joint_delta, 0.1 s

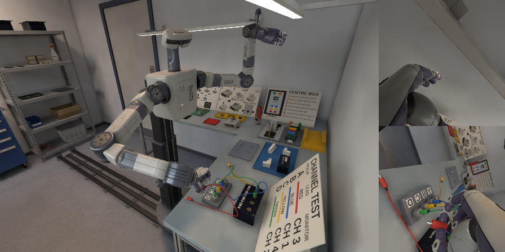R joints 22 69 -27 93 -62 76 61, 466 -355 162, 38 25 -89, -43 90 7, 1, tips 17 34 106, 22 57 108, 7 45 62, -10 43 56, -22 42 51. L joints 78 46 -6 107 77 -90 105, 509 244 722, 34 -93 -14, -92 -36 16, 96, tips 15 12 123, 21 -106 124, 4 -106 125, -13 -107 122, -28 -104 102. Torso joints 823. Base. Camera 763 -825 722, -55 72 -43, 81 58 -6

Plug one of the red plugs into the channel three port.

R528432504482484461458499t502509496i499491494m500500500r500500500l500500500 L499500501500500500499500 B500500500
